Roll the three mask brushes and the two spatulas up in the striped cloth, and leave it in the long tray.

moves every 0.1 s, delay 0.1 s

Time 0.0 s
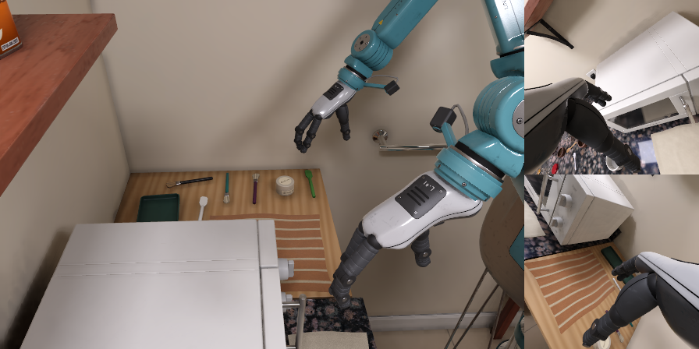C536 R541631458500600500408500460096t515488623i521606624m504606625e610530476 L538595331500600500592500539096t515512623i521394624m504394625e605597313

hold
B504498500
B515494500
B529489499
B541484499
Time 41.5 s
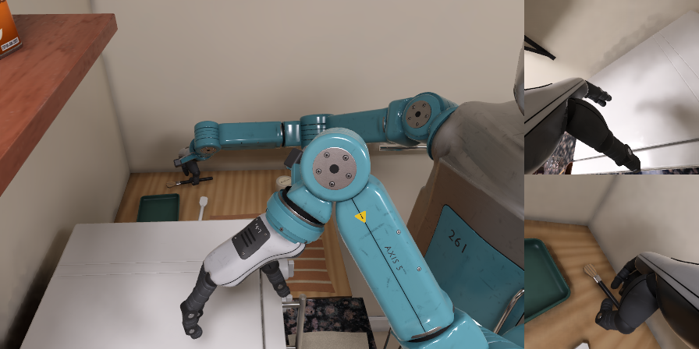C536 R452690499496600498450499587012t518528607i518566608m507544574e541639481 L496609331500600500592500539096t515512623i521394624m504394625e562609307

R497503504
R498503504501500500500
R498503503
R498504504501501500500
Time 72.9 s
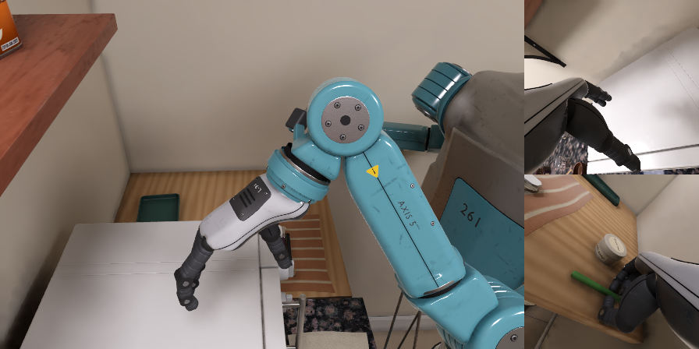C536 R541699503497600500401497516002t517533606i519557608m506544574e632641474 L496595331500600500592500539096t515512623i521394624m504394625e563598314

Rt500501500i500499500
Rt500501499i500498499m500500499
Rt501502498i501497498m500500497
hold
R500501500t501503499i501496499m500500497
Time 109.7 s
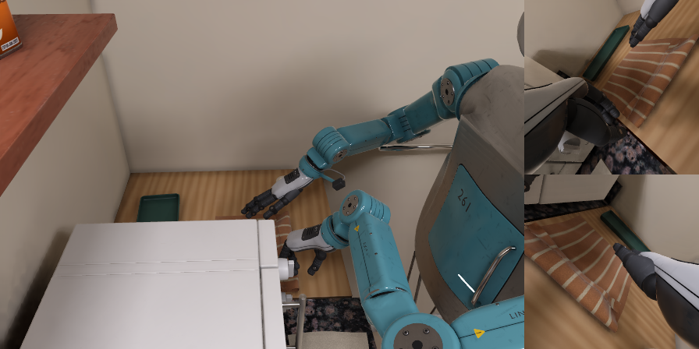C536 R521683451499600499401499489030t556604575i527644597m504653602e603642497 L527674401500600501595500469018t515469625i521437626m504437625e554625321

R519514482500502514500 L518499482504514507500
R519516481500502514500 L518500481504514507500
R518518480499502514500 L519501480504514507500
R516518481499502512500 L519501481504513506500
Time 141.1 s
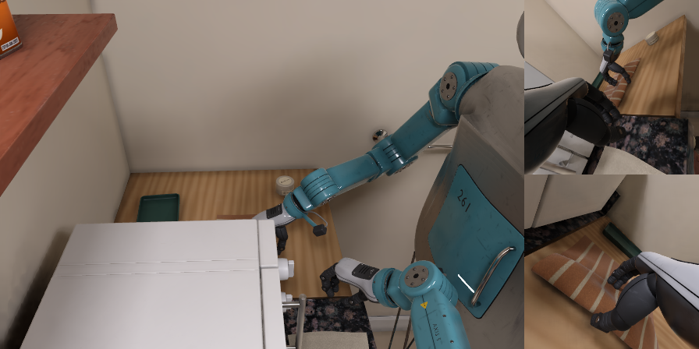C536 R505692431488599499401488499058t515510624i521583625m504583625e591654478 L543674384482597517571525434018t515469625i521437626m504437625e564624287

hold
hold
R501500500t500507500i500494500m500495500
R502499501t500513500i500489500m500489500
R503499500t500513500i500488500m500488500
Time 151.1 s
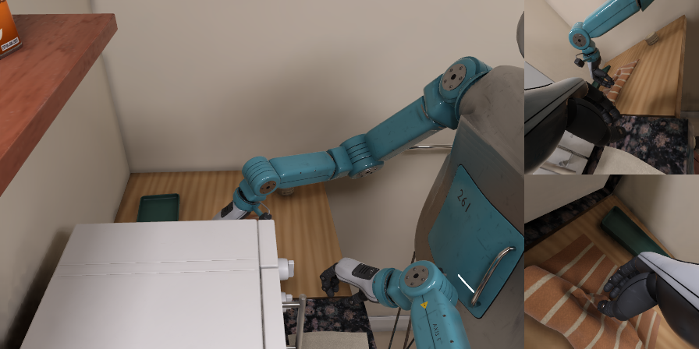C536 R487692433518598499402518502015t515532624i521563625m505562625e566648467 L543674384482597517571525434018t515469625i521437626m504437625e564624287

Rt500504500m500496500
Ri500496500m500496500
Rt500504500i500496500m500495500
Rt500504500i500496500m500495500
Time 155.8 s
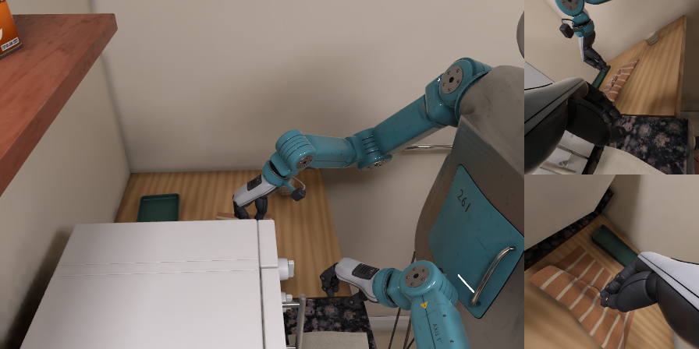C536 R500673433506600500400506502000t514541625i521550626m504550625e574649476 L543674384482597517571525434018t515469625i521437626m504437625e564624287

R514491500500500503500t502509497
R515491501500500502500t502510496i499494497m500497498
R515492501500499502500t502510496
R515494500500499502500t502512496i499492497
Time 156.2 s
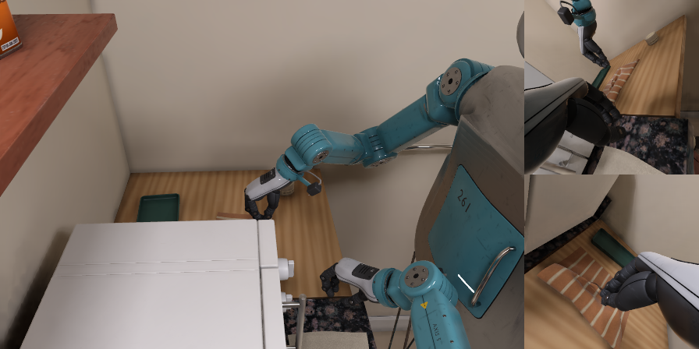C536 R506668433502600500400502501000t514543624i521551625m504550625e578649479 L543674384482597517571525434018t515469625i521437626m504437625e564624287

R514495499t503516494i499490496m500495498
R514495499
R513497500t503512496i499492497m500496499
R511499500t502510496i499493497m501497499
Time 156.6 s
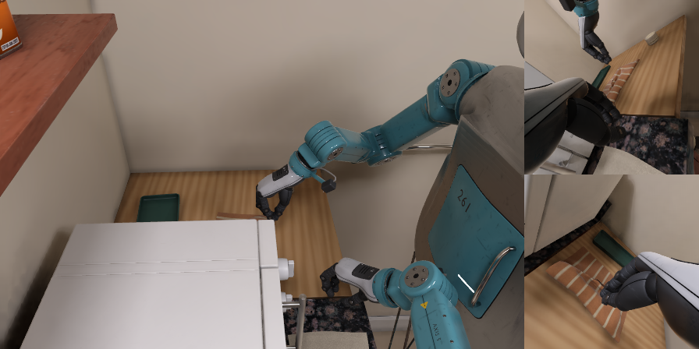C536 R512666433500600499400500500000t514544624i522550625m504550625e581649481 L543674384482597517571525434018t515469625i521437626m504437625e564624287

R508499500t502509497i499494498
R506499500t502508497m500498499
Rt502510496i498493497m500497498
Rt502509497i498494498m500498499
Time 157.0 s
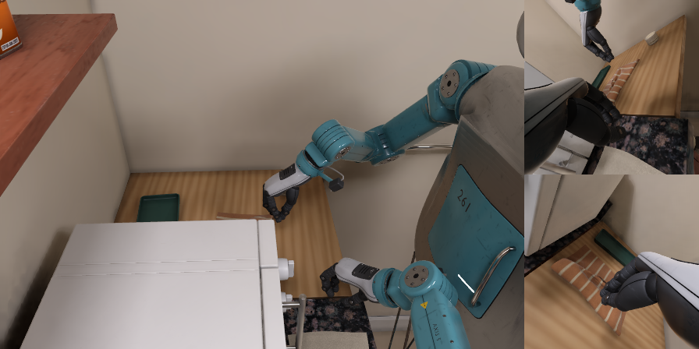C536 R515666433500600500400500500000t514544624i522551626m504550625e583650482 L543674384482597517571525434018t515469625i521437626m504437625e564624287

R500500500
Rt503511497i499492497m500497499
Rt502508498i500494498m500498499
Rt502506498i500496498
Rt502504499i500497499m500499500
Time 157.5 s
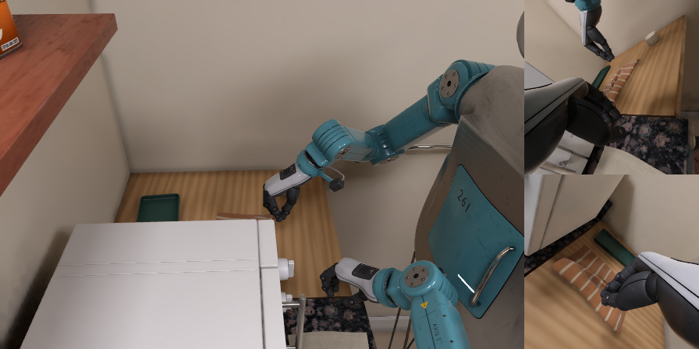C536 R515666433500600500400500500000t513543625i521551626m504550625e583650482 L543674384482597517571525434018t515469625i521437626m504437625e564624287

Rt502505498m500499499
Rt502508497i499494498m500498499
Rt502506498i499495498
Rt502508497i499494497
Rt502509497m501498499
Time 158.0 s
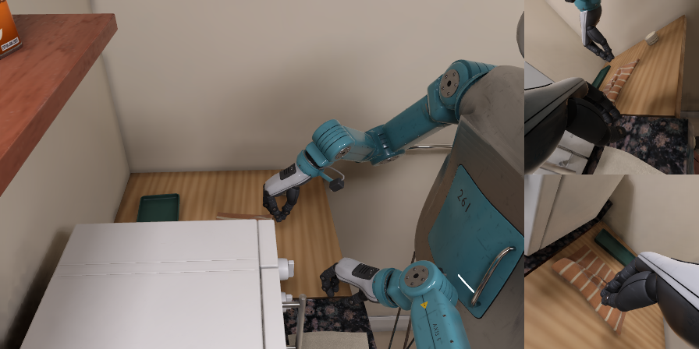C536 R515666433500600500400500500000t514543624i521551626m504550625e583650482 L543674384482597517571525434018t515469625i521437626m504437625e564624287

Rt502511496i500493497m501497498
Rt503513495i499491496m501496498
Rt503514495i499490496
Rt503514495
hold
R497502500t503510496i499493497m500498498
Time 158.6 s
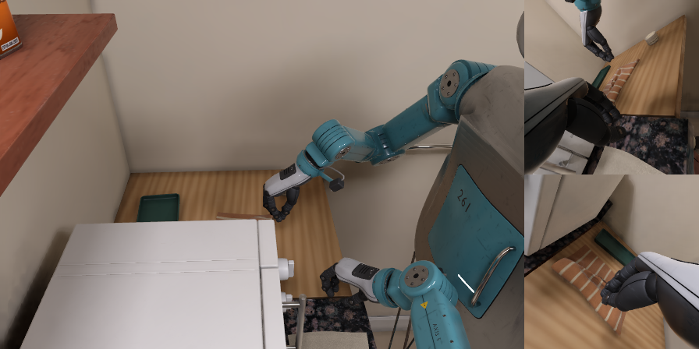C536 R515666433500600500400500500000t514545624i521551625m504550625e583650482 L543674384482597517571525434018t515469625i521437626m504437625e564624287

R494504499t502498499i500503499m500506499
R489506498500501499500t501487500i500514501m500512500
R484508499t501485501i500512500m500513501
R479510500500501498500i500509500
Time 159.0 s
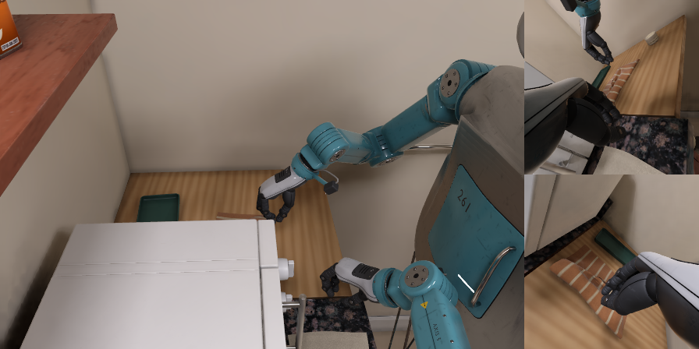C536 R512668432501600500400501501005t515538624i521559626m504558625e582650481 L543674384482597517571525434018t515469625i521437626m504437625e564624287

R475512500500501498500
R473513500500501498500
R473514500500501498500
R475516499499501498500
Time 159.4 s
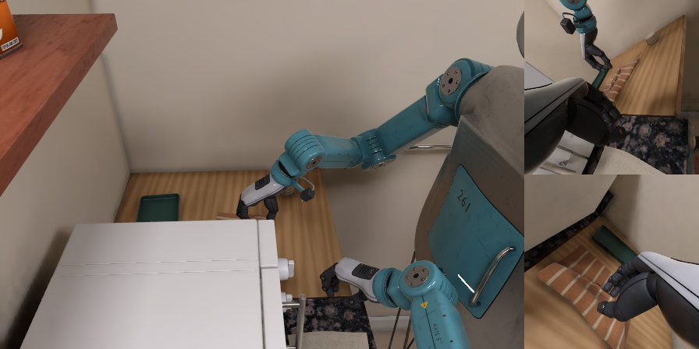C536 R501673433505600500400505502020t515529625i521564625m504565626e577650477 L543674384482597517571525434018t515469625i521437626m504437625e564624287

R477518499499501499500
R482519500500501499500
R487519501
R491518501500501501500
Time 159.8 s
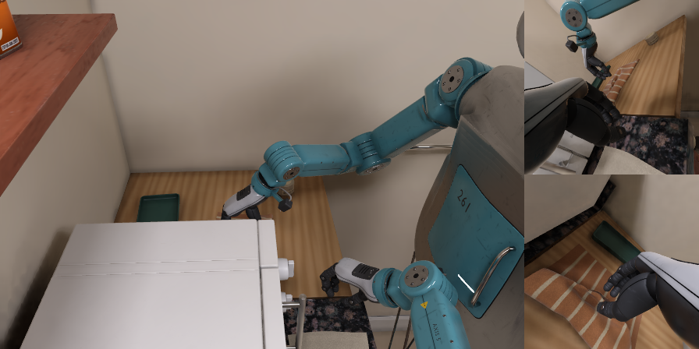C536 R493681433508600499400508504020t515529625i521564625m504565626e572650472 L543674384482597517571525434018t515469625i521437626m504437625e564624287

R493517500500501501500
R496514499
R498510499
R500506500500501500500
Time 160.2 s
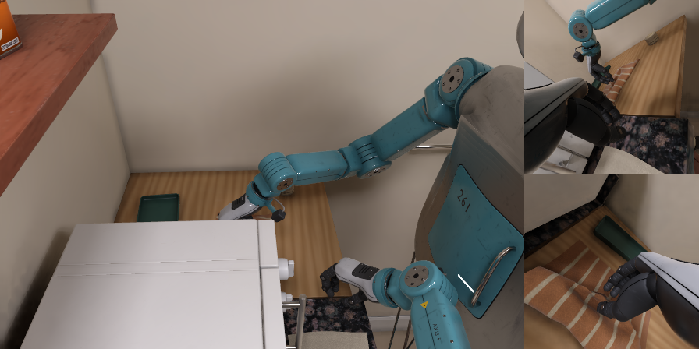C536 R490687432507600499400507505020t515529625i521564625m504565626e572651470 L543674384482597517571525434018t515469625i521437626m504437625e564624287

hold
R500500500
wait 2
R500501500
R499502499
R499504499
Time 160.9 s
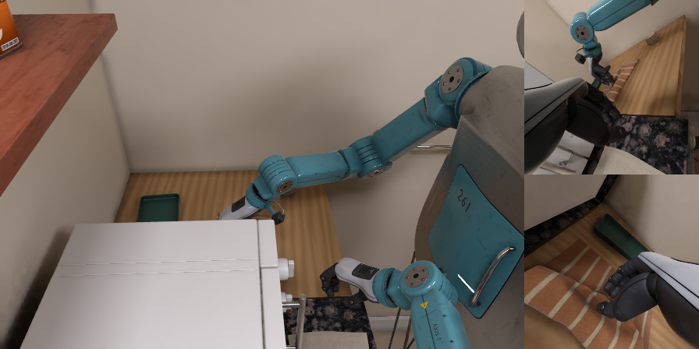C536 R490688433507600499400507506020t515529625i521564625m504565626e572651470 L543674384482597517571525434018t515469625i521437626m504437625e564624287

R499506499
R500508500
R499508500
R499506500
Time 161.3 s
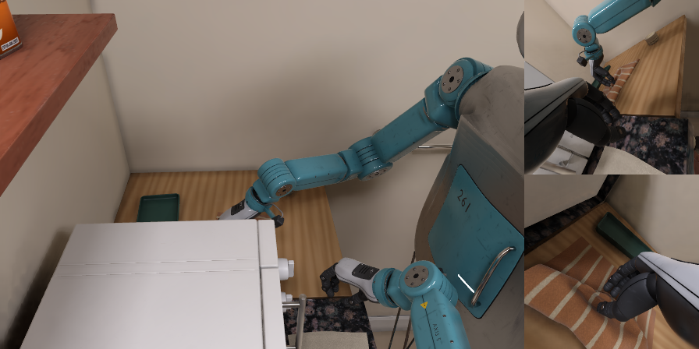C536 R490691432507600499400507505020t515529625i521564625m504565626e572651469 L543674384482597517571525434018t515469625i521437626m504437625e564624287

R499504500
R499504501
hold
hold
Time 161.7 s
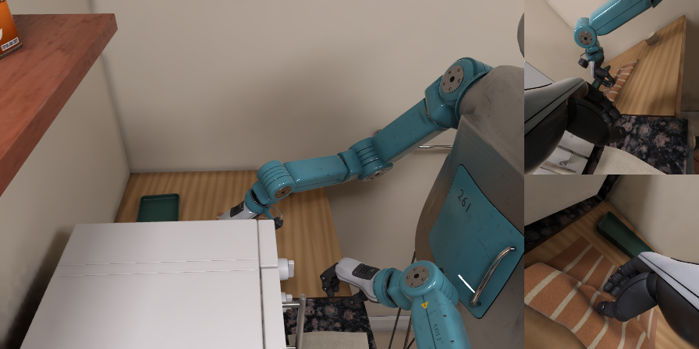C536 R489692432507600499400507505019t515530624i521564625m504565626e572651469 L543674384482597517571525434018t515469625i521437626m504437625e564624287

Rt500498500
hold
hold
R501504500t501498500
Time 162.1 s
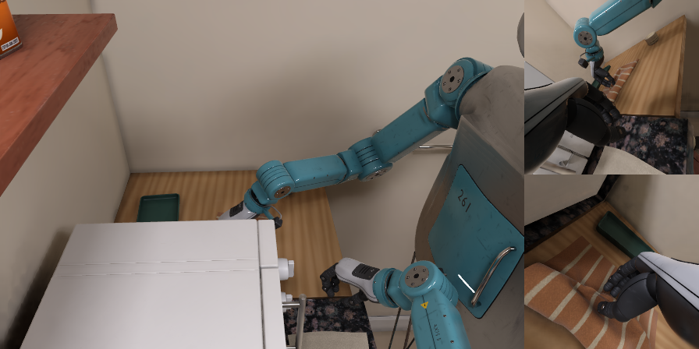C536 R489692432507600499400507505019t515530624i521564625m504565626e572651469 L543674384482597517571525434018t515469625i521437626m504437625e564624287

hold
hold
Rt500497501
hold
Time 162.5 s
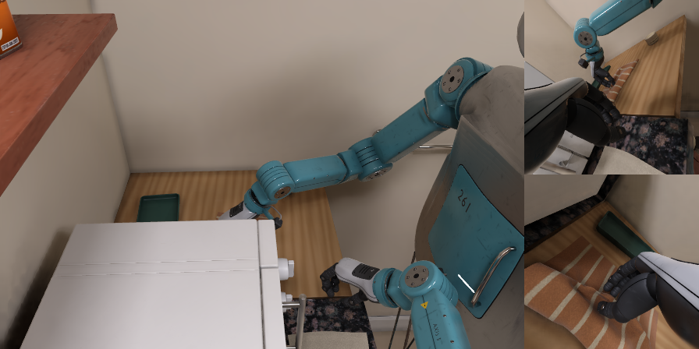C536 R489692432507600499400507505019t515530624i521564625m504565626e572651469 L543674384482597517571525434018t515469625i521437626m504437625e564624287

hold
Rt500497501
R501501501
R499498501t500497501
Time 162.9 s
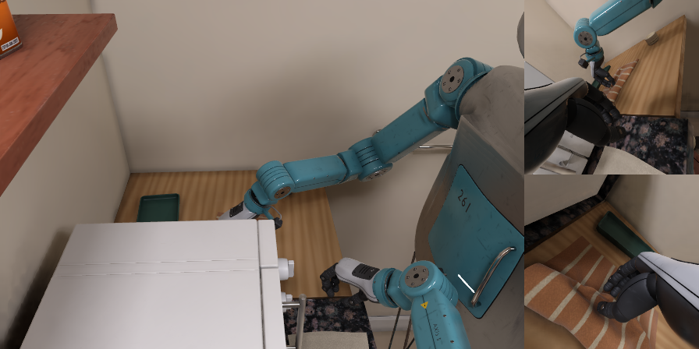C536 R489692432507600499400507505020t515529624i521564625m504565626e572651469 L543674384482597517571525434018t515469625i521437626m504437625e564624287

R497496500
R495498499t500501500
R495502499
R497504500
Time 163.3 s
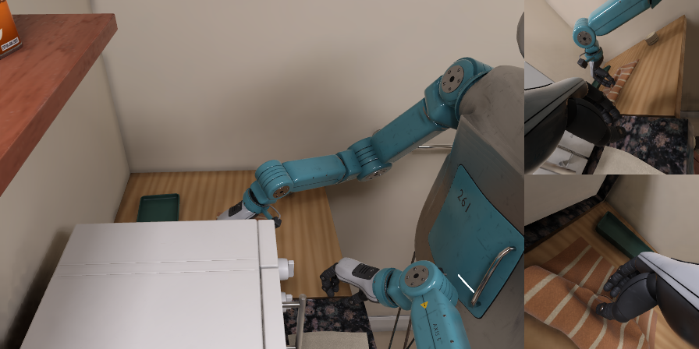C536 R488692432507600499400507506023t515527625i521564625m504565626e571651468 L543674384482597517571525434018t515469625i521437626m504437625e564624287

hold
Rt500501500
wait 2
Rt500506500i500496501m500494500
R500501500
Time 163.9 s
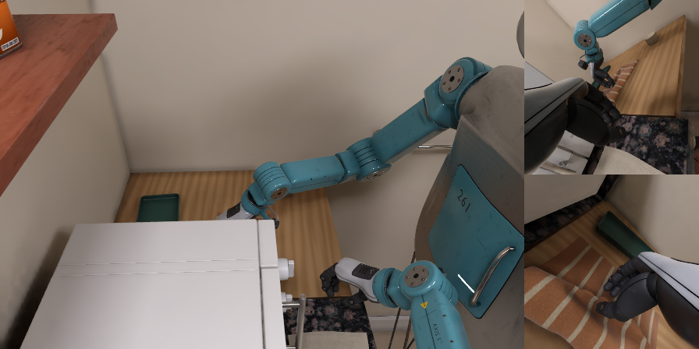C536 R487693432507600499400507505021t516529625i521564625m504565626e571651468 L543674384482597517571525434018t515469625i521437626m504437625e564624287

Rt499506500i500495500m500494500
Rt499506499i500492499m500494499
Rt500506500m500494500
Rt500505500i500494500m500495500
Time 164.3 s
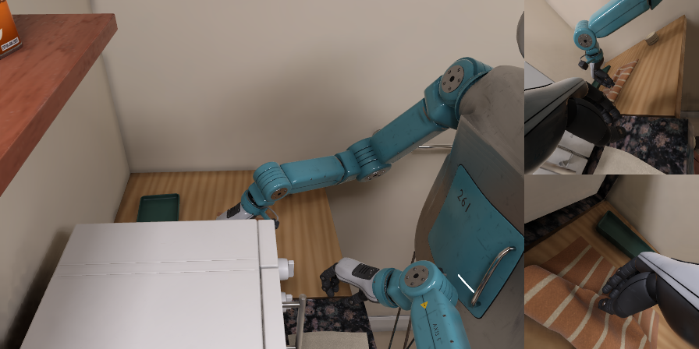C536 R487693432507600499400507505007t515535625i521558626m504557625e571651468 L543674384482597517571525434018t515469625i521437626m504437625e564624287

Rt500504500i500495500m500495500
Rt500506500i500495500m500494500
Rt500507500i500494499m500494500
hold
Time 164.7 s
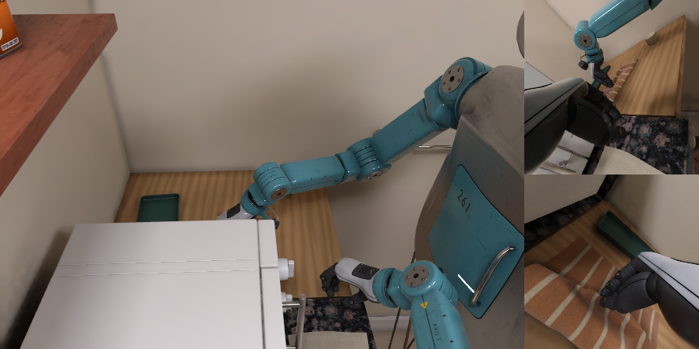C536 R487693432507600499400507505000t515540625i522552626m504551626e571651468 L543674384482597517571525434018t515469625i521437626m504437625e564624287

Rt500507497i499495498m500496498
Rt501517494i498490496m500492496
Rt502524491i498486494m501490495
Rt502526490i498485493
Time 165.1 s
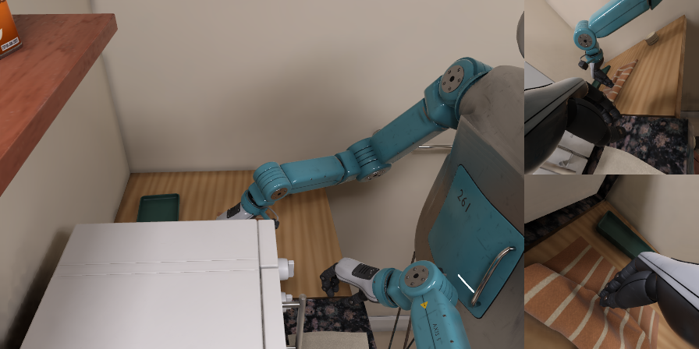C536 R487693432507600499400507505000t515541626i521548625m504550627e571651468 L543674384482597517571525434018t515469625i521437626m504437625e564624287

hold
Rm501490494
hold
Ri497487494
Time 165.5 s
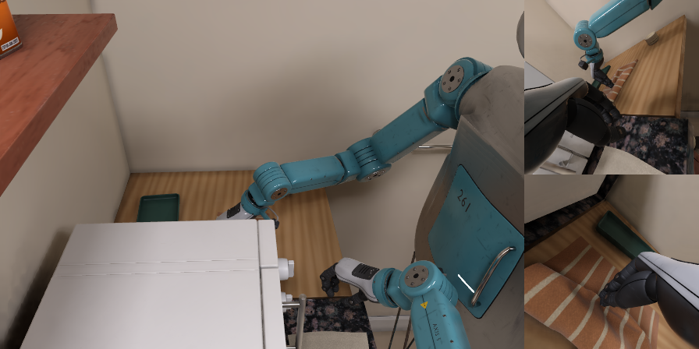C536 R487693432507600499400507505000t515541626i522547625m505550627e571651468 L543674384482597517571525434018t515469625i521437626m504437625e564624287

hold
hold
R501499500
R501497500e500498505
R502495501500500501500
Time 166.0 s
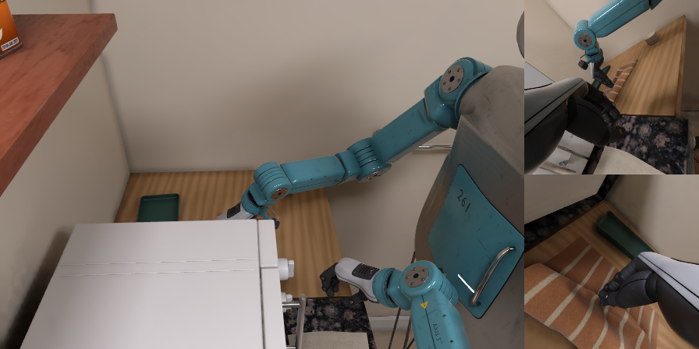C536 R487692432507600499400507506000t515542626i523547625m506551627e571651468 L543674384482597517571525434018t515469625i521437626m504437625e564624287

R502493501
R503492500
R504490499
R505490500500499501500
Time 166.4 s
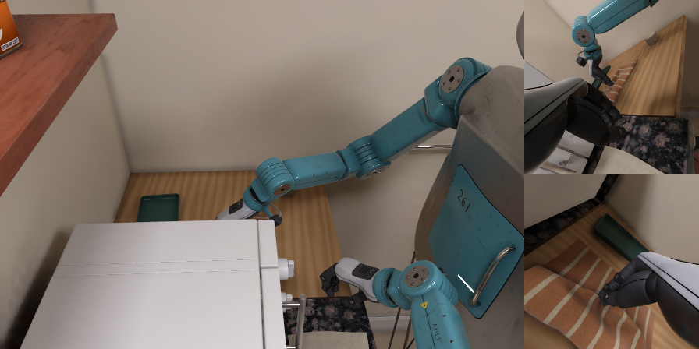C536 R488689432506600499400506505000t515542626i523547625m506551627e571651470 L543674384482597517571525434018t515469625i521437626m504437625e564624287

R506490500
R507490501
R507490501500500501500
R507491501
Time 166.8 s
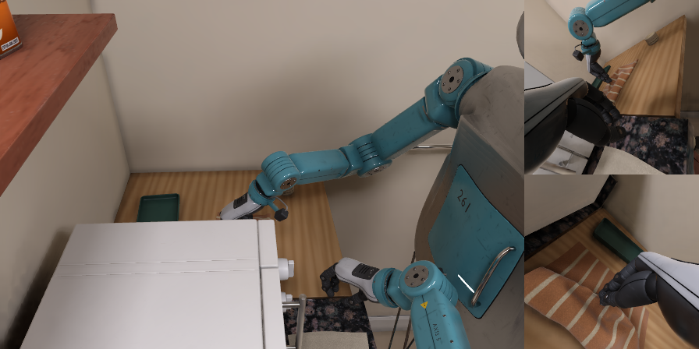C536 R491685432505600499400505505000t515542626i523547625m506551627e572650471 L543674384482597517571525434018t515469625i521437626m504437625e564624287

R508492501500500501500
R508493500500499501500
R508493500501499502500
R508493500
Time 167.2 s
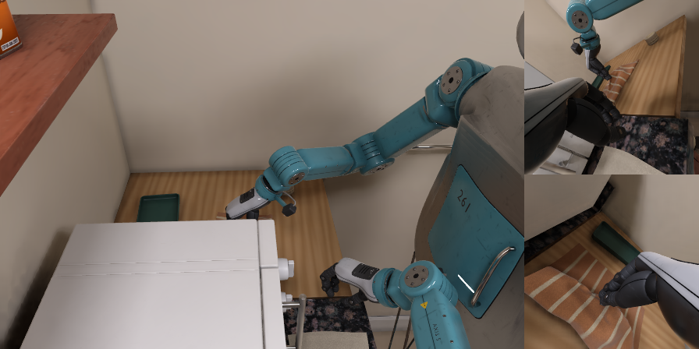C536 R494682432503600499400503504000t515542626i523547625m506551627e574650474 L543674384482597517571525434018t515469625i521437626m504437625e564624287

R509493500500500501500
R508493500
R506494500500500501500
R504496500
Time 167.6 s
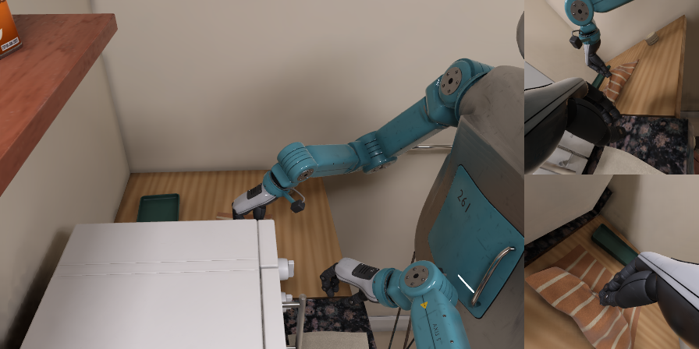C536 R497679432501600499400501504000t515542626i523547625m506551627e577651475 L543674384482597517571525434018t515469625i521437626m504437625e564624287

R503497500
R502498501500499500500
hold
R500500500
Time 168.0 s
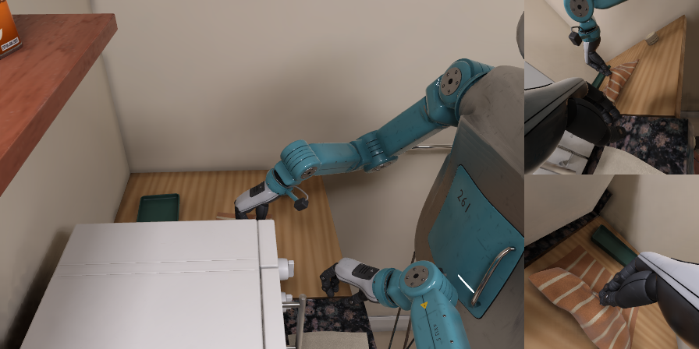C536 R499677433500600500400500503000t515542626i523547625m506551627e577651476 L543674384482597517571525434018t515469625i521437626m504437625e564624287

hold
hold
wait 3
R501499499
R503498499500500501500
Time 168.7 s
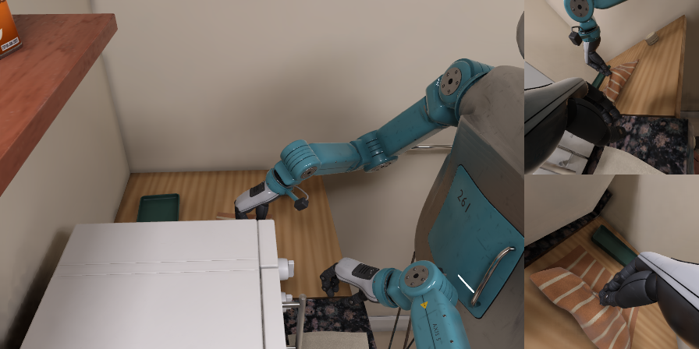C536 R499677433500600500400500503000t515542626i523547625m506551627e577651476 L543674384482597517571525434018t515469625i521437626m504437625e564624287

R506498500
R509498501
R511497500500500501500
R512496500
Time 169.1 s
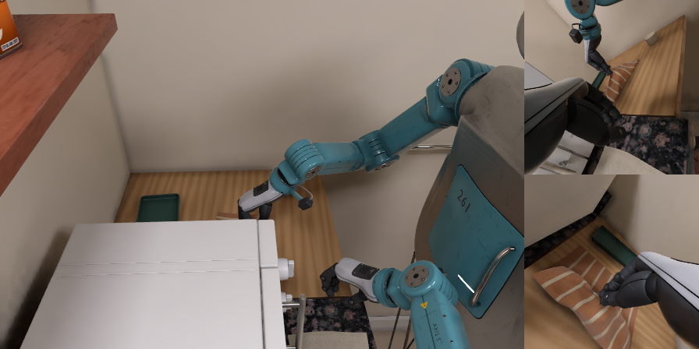C536 R501677432499600500400499503000t515542626i523547625m506551627e579651477 L543674384482597517571525434018t515469625i521437626m504437625e564624287

R513496500500500501500
R513497500500499501500
R513499500500499501500
R513501500
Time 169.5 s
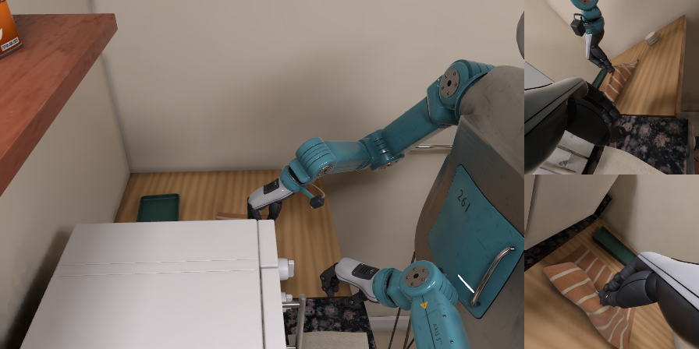C536 R506675432497600500400498502000t515542626i523547625m506551627e583651479 L543674384482597517571525434018t515469625i521437626m504437625e564624287

R513502500
R513503500500499500500
R514504501
R515505501
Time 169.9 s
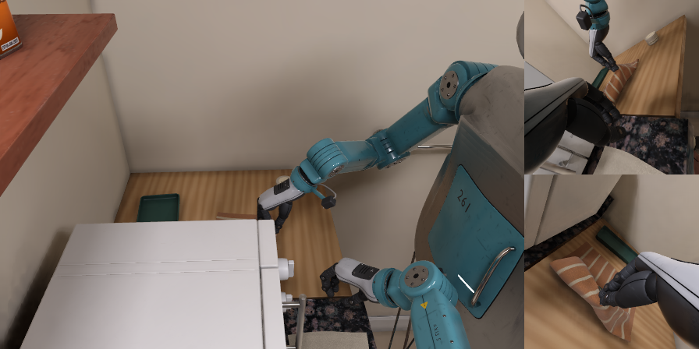C536 R512676432497600499400497501000t515542626i523547625m506551627e587652481 L543674384482597517571525434018t515469625i521437626m504437625e564624287

R515506501
R514506500
R511505500
R508504500500499500500
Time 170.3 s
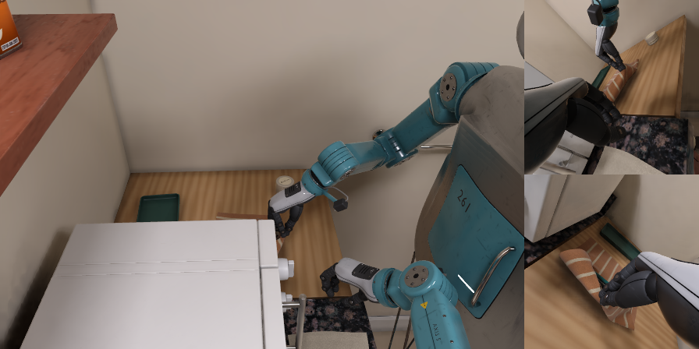C536 R518678433497600499400497501000t515542626i523547625m506551627e593652483 L543674384482597517571525434018t515469625i521437626m504437625e564624287

R506503500
R505502501
hold
hold
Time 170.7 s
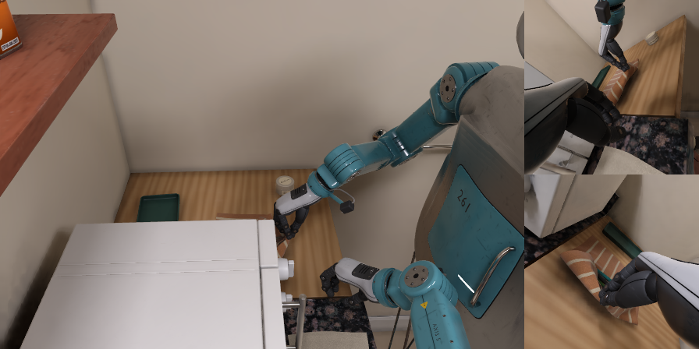C536 R521679433497600499400497500000t515542626i523547625m506551627e596652484 L543674384482597517571525434018t515469625i521437626m504437625e564624287

hold
hold
hold
hold
R502501500
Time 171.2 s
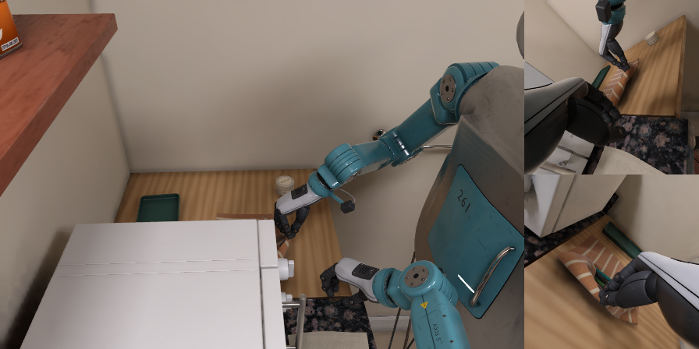C536 R521679433497600499400497500000t515542626i523547625m506551627e596652485 L543674384482597517571525434018t515469625i521437626m504437625e564624287

R503503500500500499500
R505506501500499498500
R506507501500499497500
R508508501500499497500
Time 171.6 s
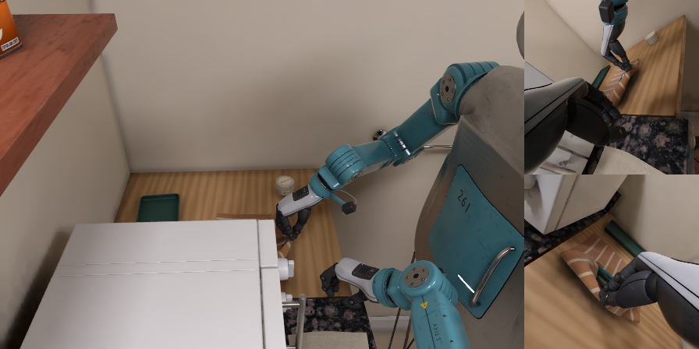C536 R523681433499600499400499499000t515542626i523547625m506551627e597652485 L543674384482597517571525434018t515469625i521437626m504437625e564624287

R510510501500499497500
R511510501500498497500
R511509502500498496500e505495507
R511507502500499496500e503495507
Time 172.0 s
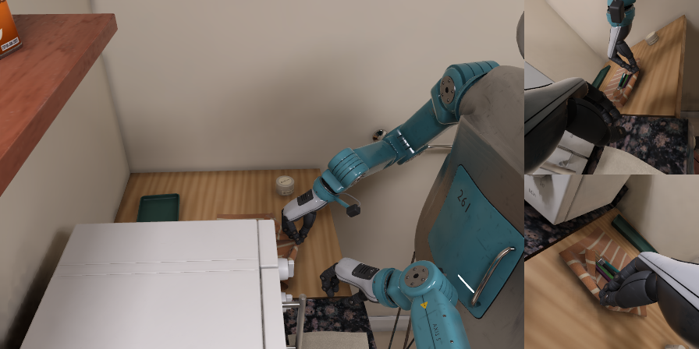C536 R527685433503600499400503497000t515542626i523547625m506551627e599651486 L543674384482597517571525434018t515469625i521437626m504437625e564624287

R512507502500499496500e504497505
R513506502500499496500
R513504503501499495500
R513503503501499495500
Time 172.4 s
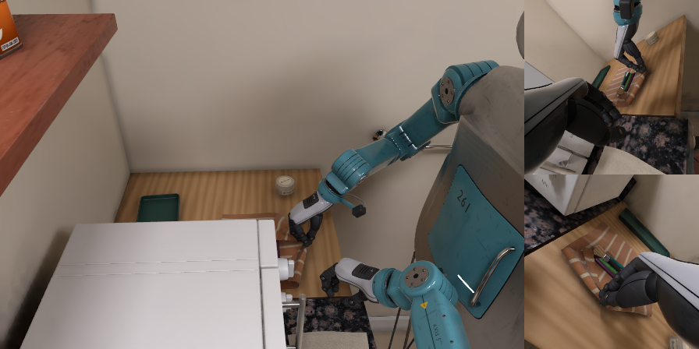C536 R532688434509600500400509496000t515542626i523547625m506551627e601649489 L543675384482597517571525434018t515469625i521437626m504437625e564624287

R513504503500498496500
R513504503500498496500
R514503502500499496500
R514503502500499496500
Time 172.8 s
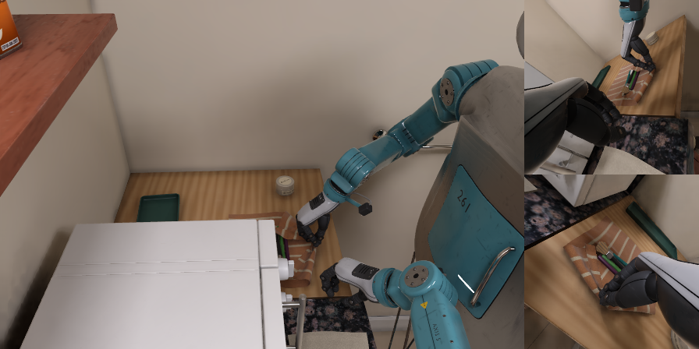C536 R538689436515599500401515494000t515542626i523547625m506551627e603648491 L543674384482597517571525434018t515469625i521437626m504437625e564624287

R513504503500499496500
R513503503501499495500
R514501502501500495500
R514501503500500496500
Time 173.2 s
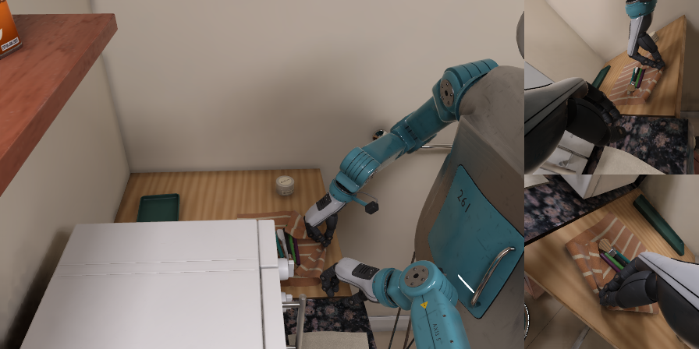C536 R544690437521598501403521492000t515542626i523547625m506551627e606646493 L543674384482597517571525434018t515469625i521437626m504437625e564624287

R514502504500499496500
R512501504500499496500
R510501503500500497500
R508500503501500498500
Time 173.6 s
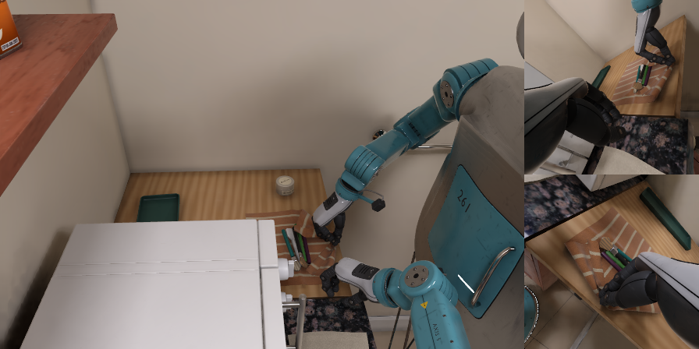C536 R550691438527596501404527492000t515542626i523547625m506551627e608645495 L543674384482597517571525434018t515469625i521437626m504437625e564624287

R508499502501500498500
R506499501500500498500
R504500500
hold
